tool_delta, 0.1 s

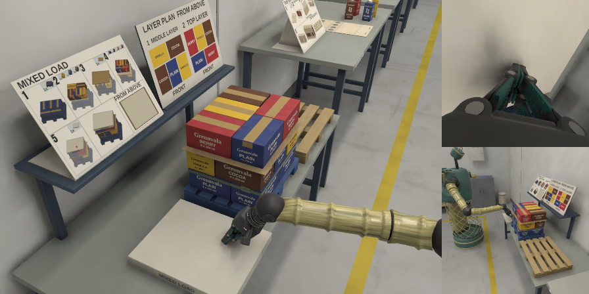R 22 984 916, -51 81 27, -72 -58 39, 0. Base. Camera 1040, 0 56 83, 100 0 0

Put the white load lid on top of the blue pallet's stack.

R500497502501500500500 B500500500
